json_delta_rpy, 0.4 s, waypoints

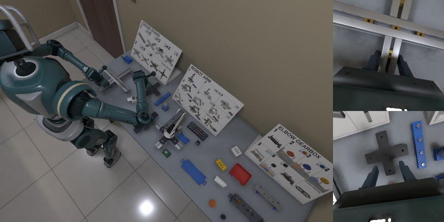R 491 -286 74, 32 -7 -94, -24 -97 -1, 58. L 373 4 24, 36 -8 -93, -22 -97 0, 50. Base. Camera -97 -740 1158, 41 20 -89, 53 -85 5

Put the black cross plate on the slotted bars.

{"right": {"position": {"x": 0.9, "y": 0.4, "z": -5.5}, "rotation": {"roll": 0.0, "pitch": 0.0, "yaw": 0.2}}, "left": {"position": {"x": -1.7, "y": 0.2, "z": 5.3}, "rotation": {"roll": -0.1, "pitch": -0.2, "yaw": -0.1}, "grip": 0.53}, "base": {"forward": 0.0, "left": -0.2, "turn_left": 0.0}}
